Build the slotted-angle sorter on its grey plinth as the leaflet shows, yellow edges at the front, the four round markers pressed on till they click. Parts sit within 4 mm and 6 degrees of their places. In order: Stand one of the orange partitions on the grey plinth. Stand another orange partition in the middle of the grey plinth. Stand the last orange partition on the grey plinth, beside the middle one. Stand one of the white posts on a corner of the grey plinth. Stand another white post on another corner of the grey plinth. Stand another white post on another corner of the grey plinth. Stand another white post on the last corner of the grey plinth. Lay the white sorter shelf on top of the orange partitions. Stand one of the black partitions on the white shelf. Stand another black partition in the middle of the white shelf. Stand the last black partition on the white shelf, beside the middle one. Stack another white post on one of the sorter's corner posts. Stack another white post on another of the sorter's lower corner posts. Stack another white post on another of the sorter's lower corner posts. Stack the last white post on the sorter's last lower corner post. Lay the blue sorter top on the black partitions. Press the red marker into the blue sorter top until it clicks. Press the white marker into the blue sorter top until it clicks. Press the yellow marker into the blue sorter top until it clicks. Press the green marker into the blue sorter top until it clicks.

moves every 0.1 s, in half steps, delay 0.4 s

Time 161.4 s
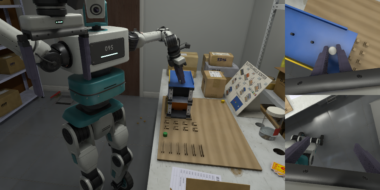C526 R449551370500600500437500423128e379501388 L560610527533593514539500408023e533550593

L500494500
hold
hold
hold
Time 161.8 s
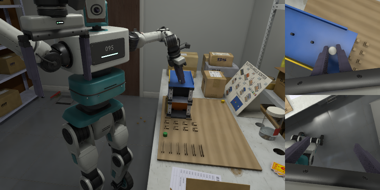C526 R450551370500600500437500423128e379501388 L560610527533593514539500408023e533550592

L500502500
L500504500500500500514
L498504499500500500513
hold
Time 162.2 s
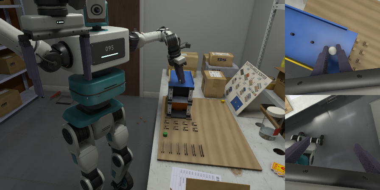C526 R450551370500600500437500423128e379501388 L560609527532594513539500408023e533550593

hold
hold
hold
hold
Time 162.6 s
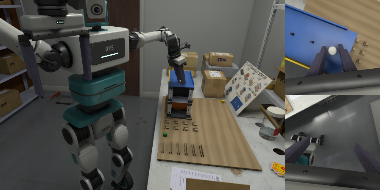C526 R450551370500600500437500423128e379501388 L559610527532594513539500408037e532550593

hold
L502478501
L505456504500500500505
L518450510501500498500
L539456519
L570478534503500497500
L599502550502500494505
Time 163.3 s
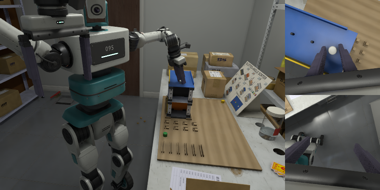C526 R450551370500600500437500423128e379501388 L559610527532594514539500408036e533550593

L611524557502500494497e480498518
L614538560502500494500e490502510
L615546558504500493500e499504502
L614552557504500493507
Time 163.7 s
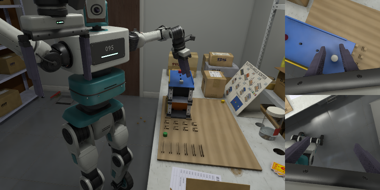C526 R450551370500600500437500423128e379501388 L566600530533593514539500408040e531549594

L612556555504500493500
L609558556502502491500
L605560555502502491500
L600560551502500491500
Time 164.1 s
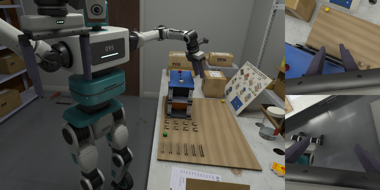C526 R450551370500600500437500423128e379501388 L593607543536592516540500408039e528549596

L593562545504500493500
L587564542504500493500
L578566538
L569566533502502494500
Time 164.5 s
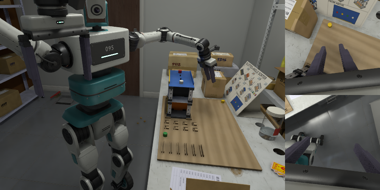C526 R450551370500600500437500423128e379501388 L617619555540590517539500408038e533551592

L557568528e530528457
L548572524501500496500e528530453
L539570516501500496500
L527570512
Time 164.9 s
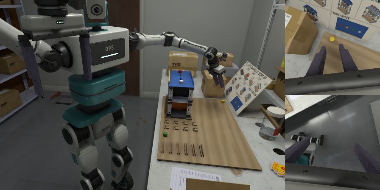C526 R450551370500600500437500423128e379501388 L634631563543588519540500408038e540558584

L515558507
L506544502
L503524500
L501510498501500498500
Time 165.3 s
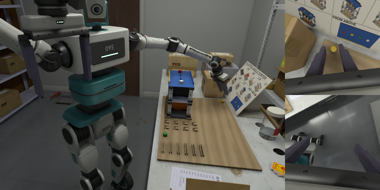C526 R450551370500600500437500423128e379501388 L645645569545587519540500408038e547565574

hold
hold
L500516500
L500530500
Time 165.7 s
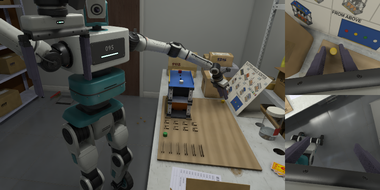C526 R450551370500600500437500423128e379501388 L648657571545587519539500408038e549570568

L500536500
L500530500500500500462
L498518499
hold
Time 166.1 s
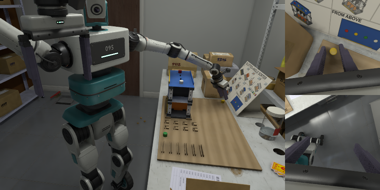C526 R450551370500600500437500423128e379501388 L648657571546587520539500408038e549571567

L500500500
hold
hold
hold
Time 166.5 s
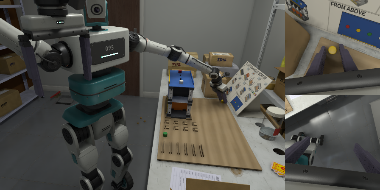C526 R450551370500600500437500423128e379501388 L648664571546587520539500408038e549575564

hold
L500480500
L498454499
L492422501
L486398499500498500500
L471386497500494500500
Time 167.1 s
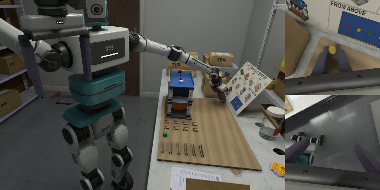C526 R450551370500600500437500423128e379501388 L648664571546587520539500408022e549575564

L458384494499492502500
L443388494499490502500
L429396491499488502500
L414410489499484502500
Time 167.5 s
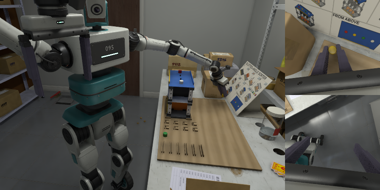C526 R450551370500600500437500423128e379501388 L647652570546586520539500408022e547566574

L402422487499482502500
L393434485500480503500
L386446484500478503500e458480536
L381456485500478503500e460488530
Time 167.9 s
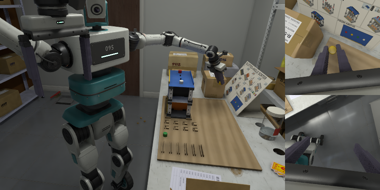C526 R450551370500600500437500423128e379501388 L635625569545586523546500411022e538555587

L381462485500478503500
L383468485500478503500
L386472484500478503500
L392476487500480503500
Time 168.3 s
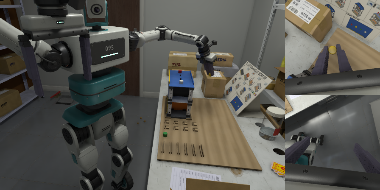C526 R450551370500600500437500423128e379501388 L612610566542586529558499419022e528548596

L398482486500482503500
L406492488499482502500
L419504488499484502500
L444516493499490504500
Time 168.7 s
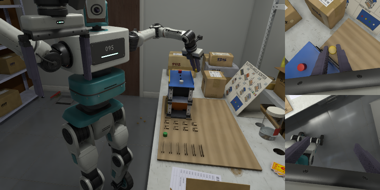C526 R450551370500600500437500423128e379501388 L587602563537586535570499429022e520546601

L470522496499494504500
L487516497
hold
hold
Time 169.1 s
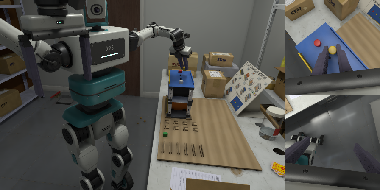C526 R450551370500600500437500423128e379501388 L567600561533586539578499438022e516545604

hold
L500512500501500498500
L498524499
L498526499501500498500
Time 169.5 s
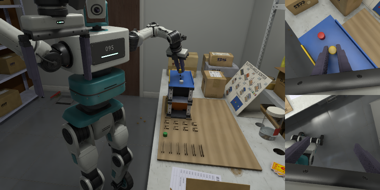C526 R450551370500600500437500423128e379501388 L563603560530587540580500440022e516545604

L500524500
L502526501e501504498
L503526503e501504498
L502520501e499502502
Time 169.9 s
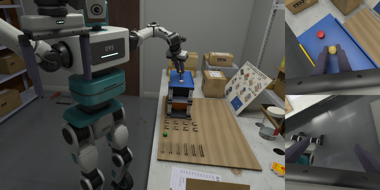C526 R450551370500600500437500423128e379501388 L563606560531586541580500440022e516544603

L500516503e497504503
L500510500e497502503
L498502499
L498498499
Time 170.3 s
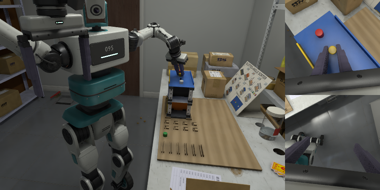C526 R450551370500600500437500423128e379501388 L563609560532585541580499440022e517545603

L498494499
hold
hold
hold
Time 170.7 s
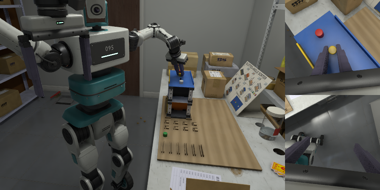C526 R450551370500600500437500423128e379501388 L563609560531586541580499440022e517545603

L500484500
L500472500
L500470500
L500476500
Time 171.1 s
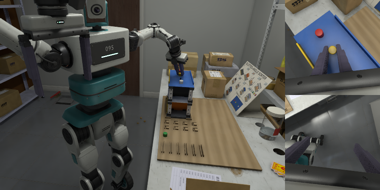C526 R450551370500600500437500423128e379501388 L563609560531586541580500440022e517545603

L500486500
hold
hold
L501510498
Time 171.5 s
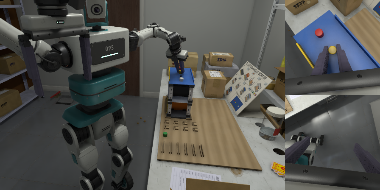C526 R450551370500600500437500423128e379501388 L563604560531586541580500440022e517545603

L501522498497502500500
L500526500
L500524500499500502500
L502526501
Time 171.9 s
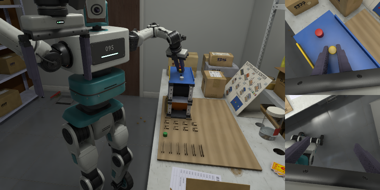C526 R450551370500600500437500423128e379501388 L563603560531586541580500440022e517545603

L503526503
L502520501
L502518501
L500510500
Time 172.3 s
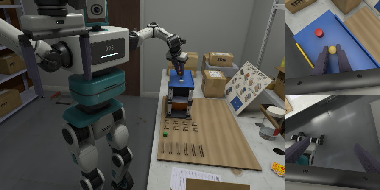C526 R450551370500600500437500423128e379501388 L563609560530587540580500440022e516545603

L498500499
L498494499
L498492499
L500492497
